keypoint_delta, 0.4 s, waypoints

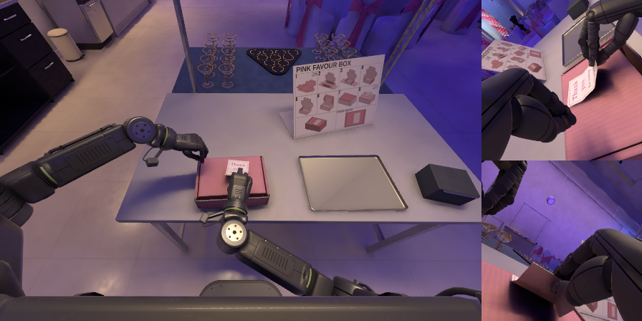R -15 515 325, -1 64 77, 21 -75 63, 0, tips 12 36 103, 18 43 106, 4 44 105, -10 35 100, -23 40 91. L -128 489 372, 20 98 5, -94 20 -26, 0, tips 12 -41 102, 18 -40 105, 4 -41 105, -10 -42 102, -23 -44 92. Base. Head 0 53. Camera 1415, 0 80 60, 100 0 0

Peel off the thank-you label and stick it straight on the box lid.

R516499500479501497476501498t508526486i498482492m500487493r500500500l500500500 L500500500499500500499500500t506477485i498516491m500508496r500499500l500500500 B500499500 E503498
